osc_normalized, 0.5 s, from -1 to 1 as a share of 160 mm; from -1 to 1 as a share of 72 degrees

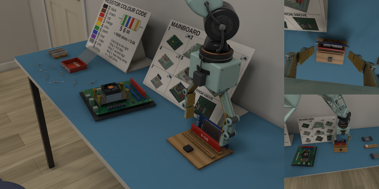R 682 -656 71, 0 0 -100, -10 -99 0, 150. Camera 75 -1125 632, 52 68 -51, 79 -61 0

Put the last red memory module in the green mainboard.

[0.003, 0.005, -0.072, 0.000, 0.000, 0.000, -0.71]
